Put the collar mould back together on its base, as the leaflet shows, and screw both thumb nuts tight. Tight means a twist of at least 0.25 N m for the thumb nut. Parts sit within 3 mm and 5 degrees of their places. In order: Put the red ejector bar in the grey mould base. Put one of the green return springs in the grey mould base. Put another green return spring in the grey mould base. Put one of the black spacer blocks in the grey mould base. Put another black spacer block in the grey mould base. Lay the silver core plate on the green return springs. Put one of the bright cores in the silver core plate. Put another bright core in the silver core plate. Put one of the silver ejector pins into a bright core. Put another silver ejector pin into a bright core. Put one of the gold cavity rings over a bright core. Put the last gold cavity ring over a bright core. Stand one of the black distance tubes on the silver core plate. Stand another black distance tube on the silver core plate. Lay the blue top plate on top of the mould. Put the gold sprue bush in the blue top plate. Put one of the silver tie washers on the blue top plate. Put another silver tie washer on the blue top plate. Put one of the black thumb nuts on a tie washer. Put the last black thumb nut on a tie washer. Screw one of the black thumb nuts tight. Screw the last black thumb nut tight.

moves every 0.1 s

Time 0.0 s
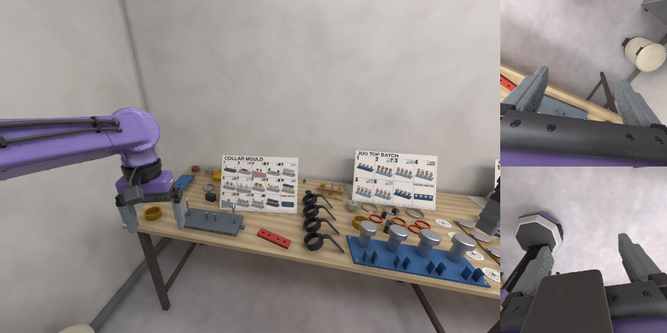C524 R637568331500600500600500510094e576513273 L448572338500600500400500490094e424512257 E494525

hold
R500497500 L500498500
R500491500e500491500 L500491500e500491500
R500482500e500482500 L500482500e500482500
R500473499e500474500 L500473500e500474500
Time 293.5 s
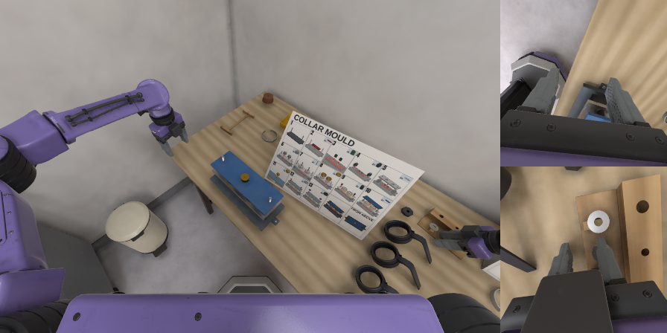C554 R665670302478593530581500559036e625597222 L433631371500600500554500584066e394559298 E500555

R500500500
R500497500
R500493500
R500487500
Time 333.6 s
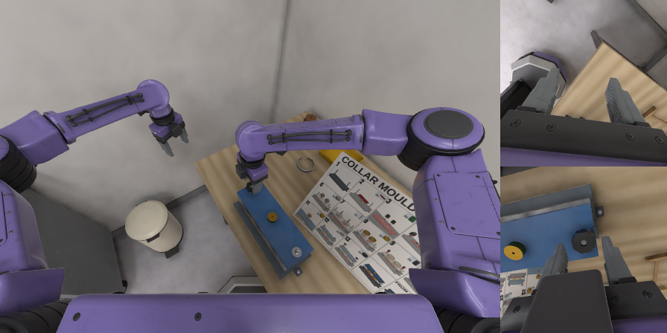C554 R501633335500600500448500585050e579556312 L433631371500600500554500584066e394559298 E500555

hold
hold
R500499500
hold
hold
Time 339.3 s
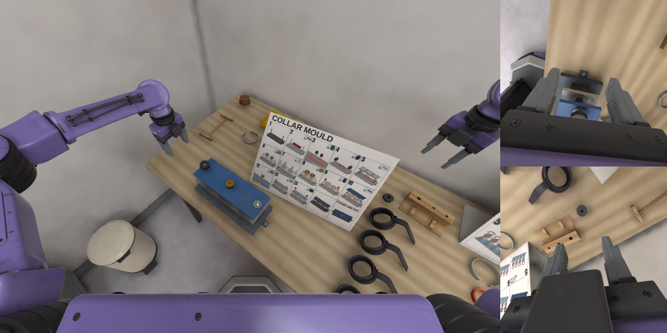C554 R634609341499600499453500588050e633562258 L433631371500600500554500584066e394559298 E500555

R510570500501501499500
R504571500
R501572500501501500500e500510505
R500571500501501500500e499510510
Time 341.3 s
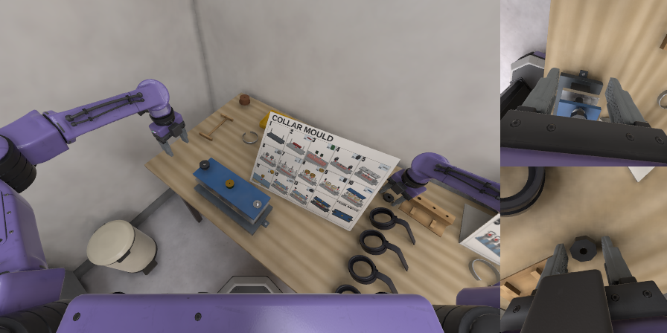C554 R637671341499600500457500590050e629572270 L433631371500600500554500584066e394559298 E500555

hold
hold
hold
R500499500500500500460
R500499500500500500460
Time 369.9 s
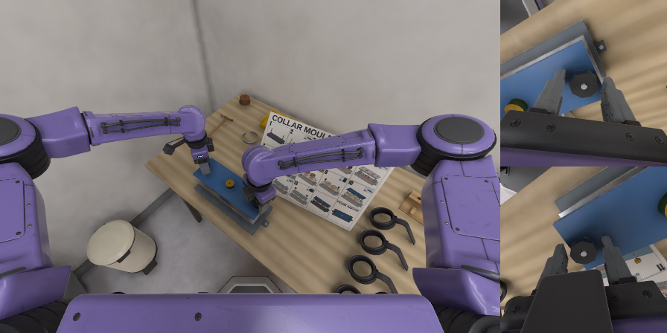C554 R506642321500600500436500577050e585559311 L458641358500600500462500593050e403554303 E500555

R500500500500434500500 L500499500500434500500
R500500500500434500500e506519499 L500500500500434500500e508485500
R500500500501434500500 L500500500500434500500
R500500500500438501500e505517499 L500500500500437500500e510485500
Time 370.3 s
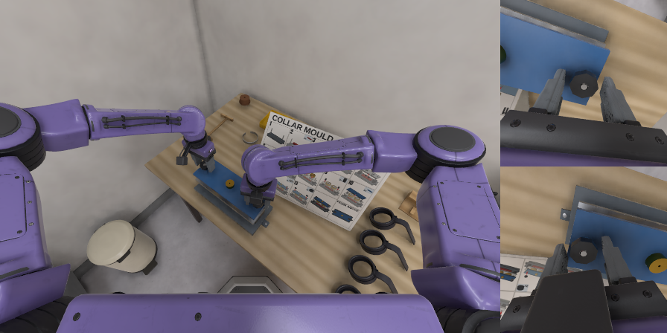C554 R506641321500600500401500512050e586565311 L458641358500600500409500541050e406549304 E500555

R500500500500455500500 L500499500500455500500
R500500500500479500460 L500499500500479500460
R500500499500514500460e501499500 L500500500500514500460
R500500500500542500460 L500500500500541500460
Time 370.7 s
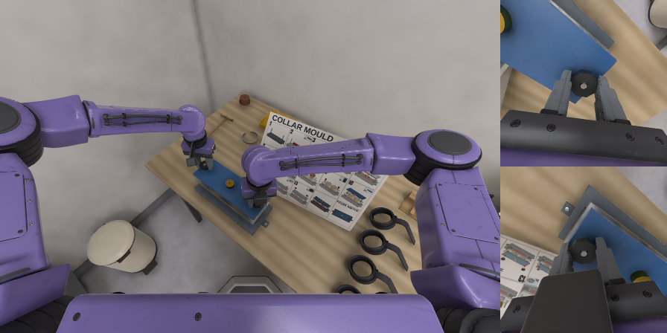C554 R506642321500600500400500493035e587568311 L458641358500600500403500523035e408546304 E500555

R500500500500560500490e497486501 L500500499500560500490e489517500
R500500500500566500490 L500500499500567500490
R500500500500568500490e495483501 L500500499500569500490e489519499
R500500500500568500500 L500500499500569500500
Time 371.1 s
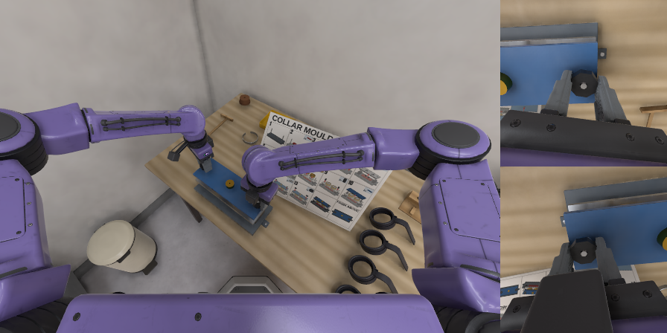C554 R506642321500600500422500563034e586562311 L458641358500600500445500583034e404551304 E500555

R499500500500569500500e494483500 L500500500500568500500e491518499
R499500500500568500500 L500500500500568500500
R499500500500569500500e492483500 L500500500500568500500
R499500500500568500500 L500500500500568500500
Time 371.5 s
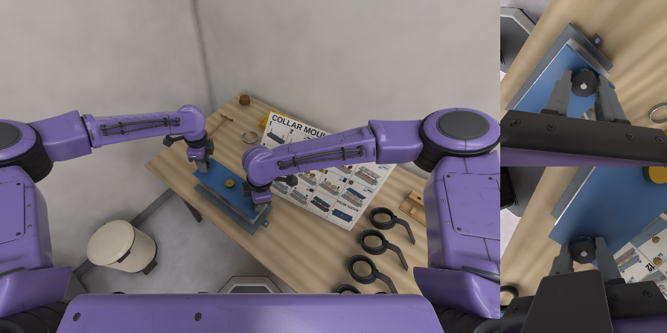C554 R506642321500600500490500599034e583556311 L458641358500600500519500598034e402556303 E500555

R499500500500568500500e491482499 L500500500500568500500e494516499
R499500500500568500500 L500500500500568500500
R499500500500569500500e489481498 L500500500500569500500
R499500500500569500500 L500500500500569500500
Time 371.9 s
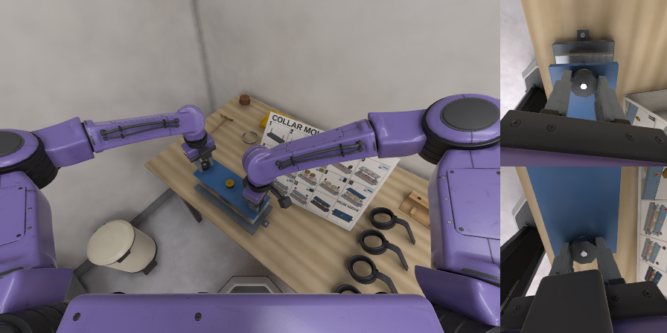C554 R506642321500600500555500584034e580549311 L458641358500600500577500564034e400561303 E500555

R499500500500568500500e487481498 L500500500500569500500e497515498
R500500501500568500500 L500500501500568500500
R500500501500568500500e486480496 L500500501500568500500
R500500501500568500500 L500500501500568500500
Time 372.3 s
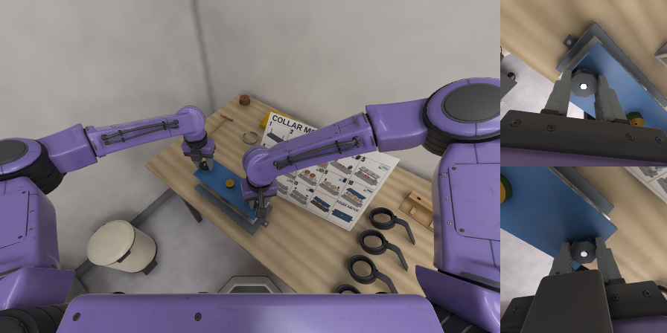C554 R506642321500600500599500511034e576543310 L458641358500600500598500481034e399566303 E500555

R500500501500569500500e483479494 L500500501500568500500e497513498
R500500501500565500500 L500500501500565500500
R500500501500547500500 L500500501500547500500
hold
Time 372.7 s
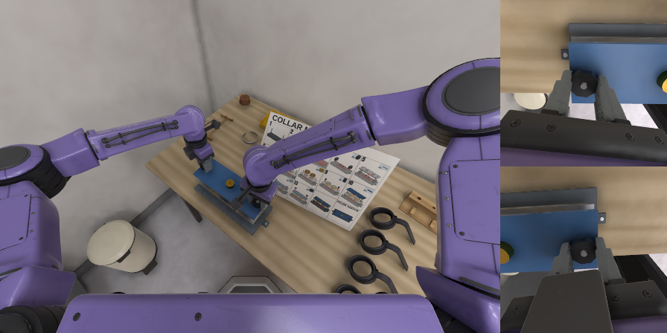C554 R506642321500600500584500447034e571535307 L458641358500600500565500424034e398569302 E500555

hold
R500500501500502500500
hold
hold
hold
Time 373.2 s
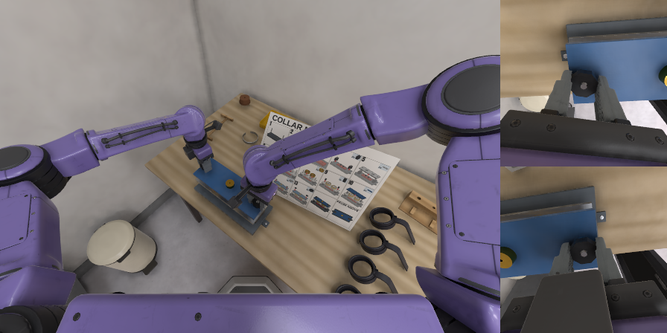C554 R506642321500600500582500443034e570535307 L458641358500600500562500421034e398570302 E500555

R500500501500493500516 L501500500500493500516
R500500501500484500500e507508503 L501500500500484500500
R500500500500466500500 L501500500500466500500e501496501
R500500499500451500500 L500500500500451500500
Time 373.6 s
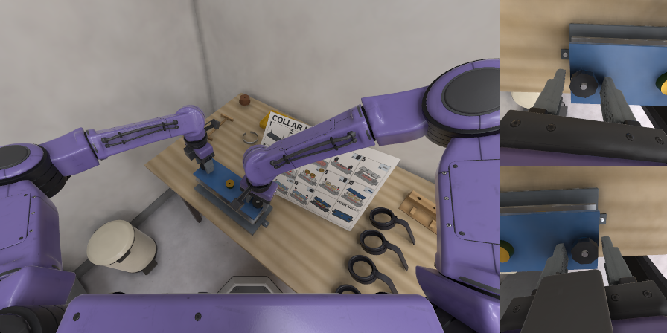C554 R506642321500600500590500456050e572536307 L458641358500600500573500432050e398569302 E500555

R501500499500440500500e516521506 L500500500500439500500e502492501
R500500500500435500500 L500500500500435500500
R500500500500434500500e514524506 L500500500500434500500
R500500500500434500500 L500500500500434500500
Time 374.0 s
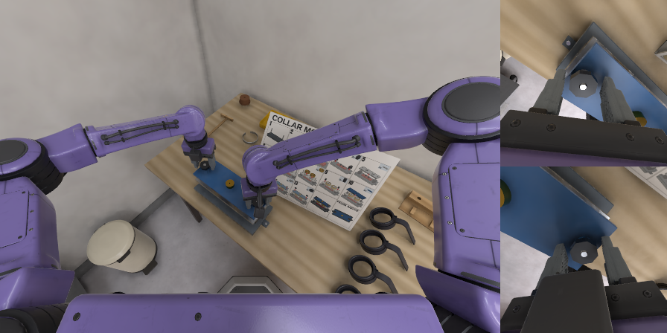C554 R506642321500600500597500526050e576543309 L458641358500600500600500496050e399565302 E500555

R500500500500434500500e513523504 L500500500500434500500e503489502
R500500500500434500500 L500500499500434500500
R500500500500434500500e510523503 L500500499500434500500
R500500500501434500500 L500500499500434500500
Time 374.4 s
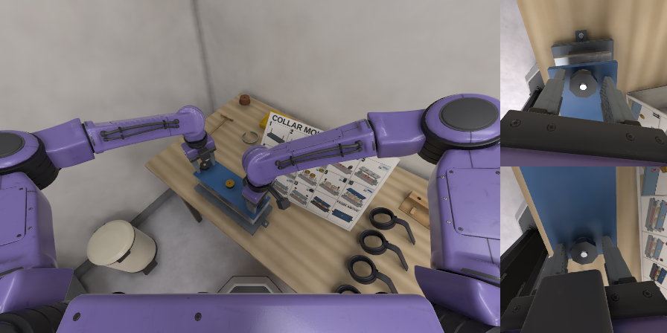C554 R506642321500600500552500585050e581550311 L458642358500600500575500566050e400561303 E500555

R500500500501434500500e510521502 L500499500499434500500e505489501
R500500500500434500500 L500499500499434500500
R500500500500434500500e507521501 L500499500499434500500
R500500500500434500500 L500500500500434500500
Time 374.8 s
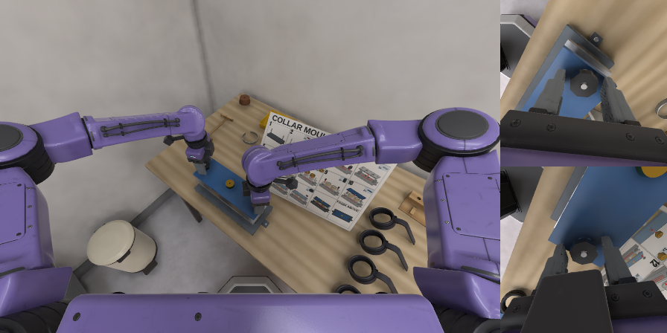C554 R506642321500600500479500598050e584557311 L458642358500600499509501600050e402557303 E500555

R500500500500434500500e507520500 L500500500500434500500e507486501
R500500499500434500500 L500500500500434500500
R500500500500434500500e506519499 L500500500500434500500e508486501
R500500500501434500500 L500500500500434500500
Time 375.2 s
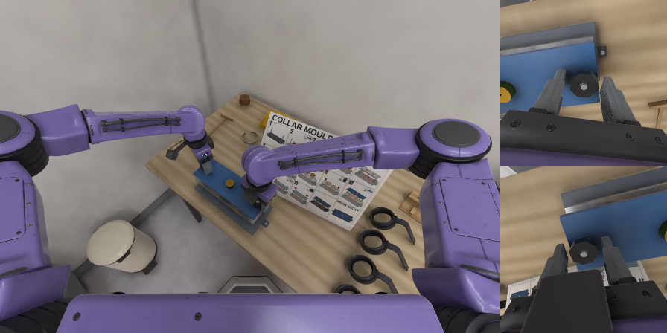C554 R506642321500600500423500564050e586563311 L458641358500600500445500584050e404551304 E500555

R500500500501434500500e505518499 L500500500500434500500e510484501
R500500500500437500500 L500499500500437500500
R501501499500455500500 L500499500499455500500
R501500500500479500460 L500499500499479500460
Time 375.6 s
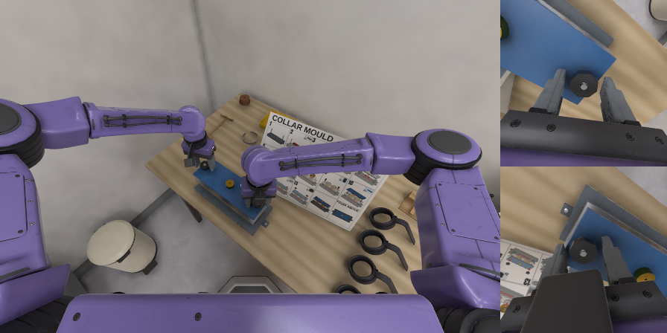C554 R506642321500600500401500489050e587568311 L458642358500600500402500519050e408546304 E500555

R500500500500514500460e501499500 L500500500500514500460e496506500
R499500500500542500461 L500500499500542500460
R500500500500560500500e497487501 L500500499500560500490e488517499
R500500500500567500500 L500500499500567500490
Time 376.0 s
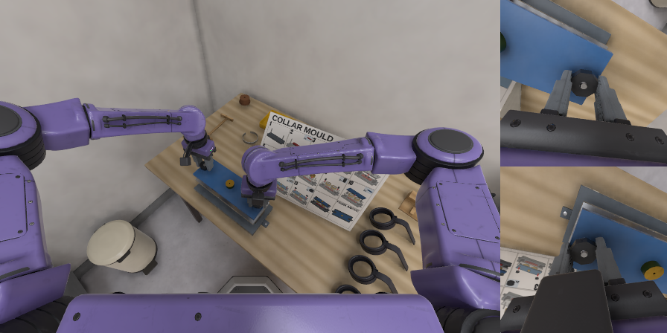C554 R506642321500600500402500518034e586566311 L458641358500600500412500547034e406549304 E500555

R500500500500569500500e495483501 L500500499500569500490e489519499
R500500500500569500500 L500500499500569500500
R500500500500569500500e495482500 L500500499500569500500
R500500500500569500500e494483500 L500500500500569500500
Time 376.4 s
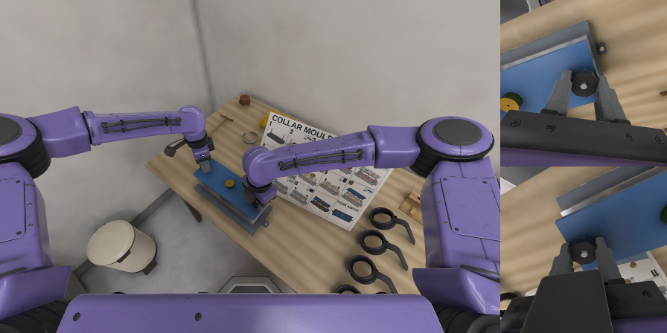C554 R506642321500600500444500583034e585560311 L458641358500600500470500596034e403554303 E500555

R500500500500569500500 L500500500500569500500
R500500500500568500500e492482500 L500500500500568500500e494516498
R500500500500568500500 L500500500500568500500
R500500500500568500500e491481499 L500500500500568500500e494516497
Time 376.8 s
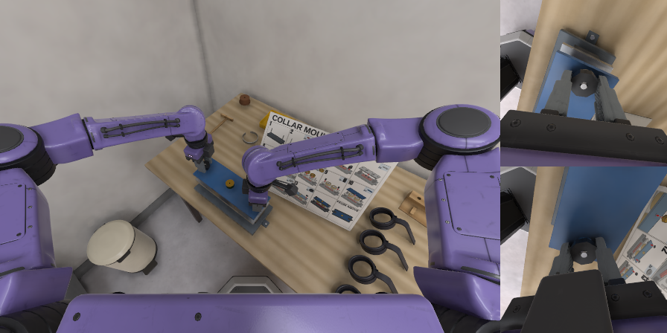C554 R506642321500600500519500598034e582554311 L458641358500600500547500588034e401559303 E500555

R500500500500569500500 L500500500500568500500
R500500500500569500500e489481498 L500500500500568500500e495515499
R500500500500568500500 L500500501500569500500
R500500500500568500500e488481497 L500500501500569500500
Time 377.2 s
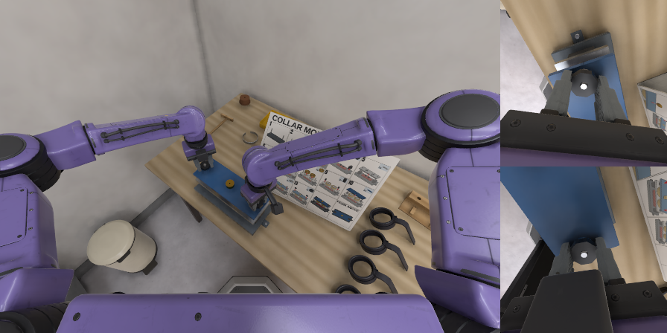C554 R506642321500600500583500556034e579547310 L458642358500600500596500529034e399564303 E500555

R500500500500568500500 L500500501500569500500
R500500500500568500500e485479495 L500500501500568500500e497514498
R500500500500568500500 L500500501500568500500
R500500500500565500500e484480494 L500500501500564500500
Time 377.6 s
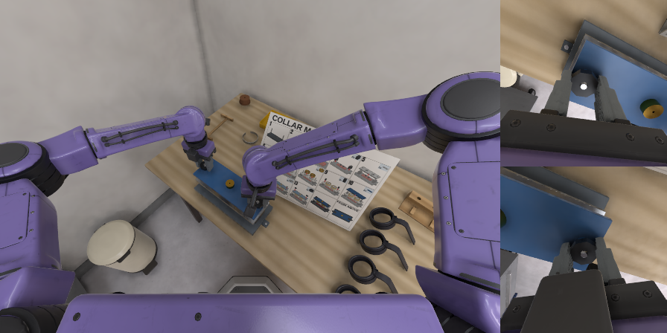C554 R506642321500600500598500481034e574540309 L458642358500600500588500453034e398568302 E500555

R500500500500547500500 L501500501500547500500
hold
hold
hold
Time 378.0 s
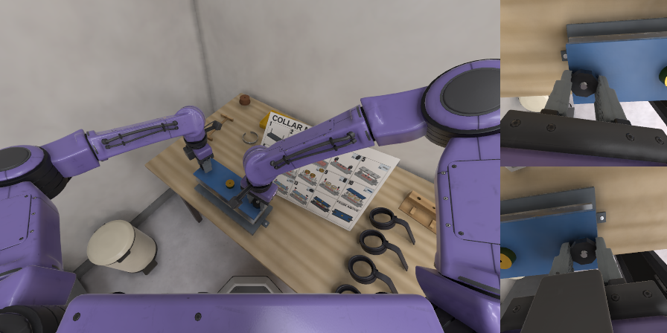C554 R506642321500600500582500443034e571536307 L458642358500600500562500422034e398570302 E500555

hold
R500499500500500500500 L500500500500500500500
hold
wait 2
R500499500500493500516 L501500500500493500516
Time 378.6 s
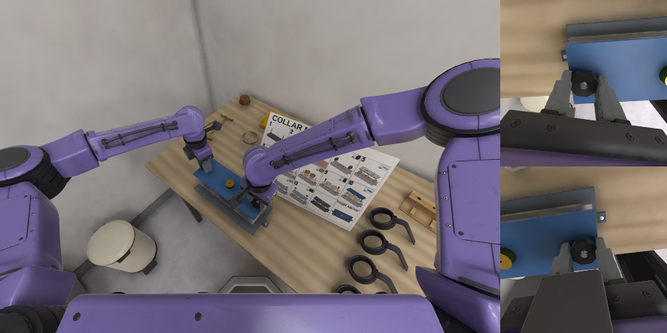C554 R506642321500600500582500443034e570536307 L458642357500600500562500421034e398570302 E500555

R500499500500484500500 L501500501500483500500
R500500500500467500500e510512504 L501500501500466500500
R500501500500452500500 L501500500500451500500
R500501500500441500500e516521506 L500500499500441500500e502491501
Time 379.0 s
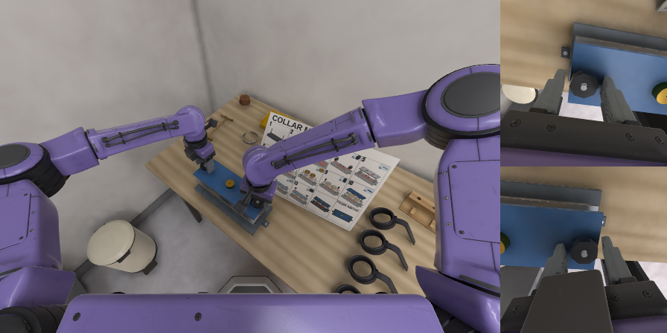C554 R506642321500600500595500470050e573539308 L458642358500600500583500444050e398568302 E500555

R500500500500437500500e515523506 L500500500500437500500
R500500500500436500500 L499500500500436500500
R500500500500435500500e514522504 L500500500500435500500e504489502
R501500500500435500500 L500500500500435500500
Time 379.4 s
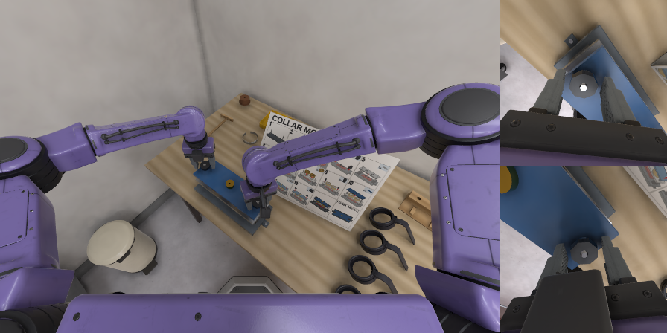C554 R506642321500600500591500542050e578546310 L458642358500600500599500513050e399564303 E500555

R500500500500435500500e512521503 L501500499500435500500
R500500500500435500500 L500499500500436500500e505487502
R500500500500435500500 L500499499500436500500
R500500500500436500500e509520501 L500500500500435500500e503490501
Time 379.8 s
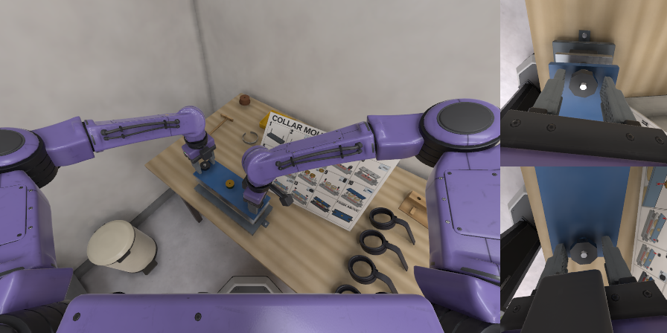C554 R506642321500600500546500589050e582553311 L458642358500600500571500571050e400560303 E500555

R500500500501439500500 L500500500499439500500
R500500499501456500500 L500500500499456500500
R500500500501480500460 L500500500500480500460
R500500500500515500460e498497500 L500499500500515500460
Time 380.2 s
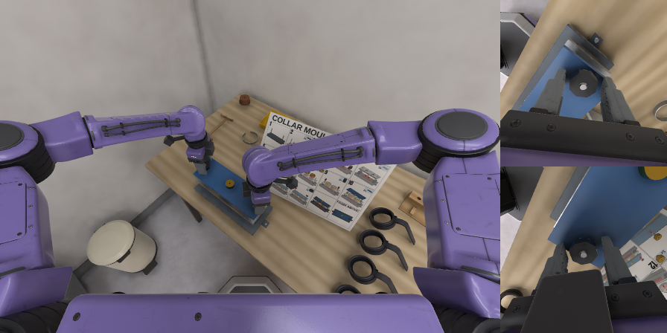C554 R506642321500600501484499599045e584557311 L458642358500600499514501599036e402557303 E500555

R500500500500544500460 L500500499500543500464
R500500500500563500490e492484499 L500500500500563500500e494514499
R500500500500570500490 L500500500500570500500
R500500500500572500490e490480498 L500500500500572500500
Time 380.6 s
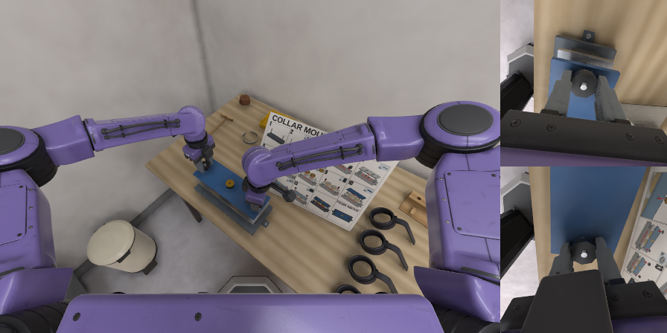C554 R506642321500600501540499592034e582552311 L458642358499600500565501576034e401560303 E500555

R500500500500572500500 L500500500500572500500
R500500500500572500500e488480497 L500500500500572500500e495515498
R500500500500571500500 L500500500500571500500
R500500500500572500500e486479496 L500500500500571500500e496515498
